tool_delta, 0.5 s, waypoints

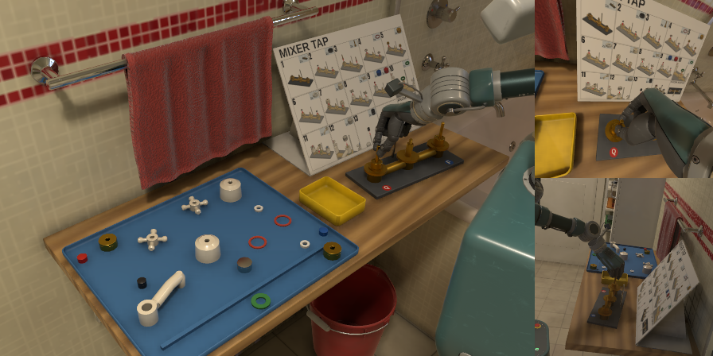R 250 604 983, -32 95 -4, -16 -1 99, 3, tips 15 33 124, 16 57 126, 7 45 63, -10 43 56, -22 42 51. Base. Camera 698, 0 57 82, 100 -1 0

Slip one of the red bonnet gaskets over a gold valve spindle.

R500500500500500500508t500496500i499508499m500499508r500498508l500499506
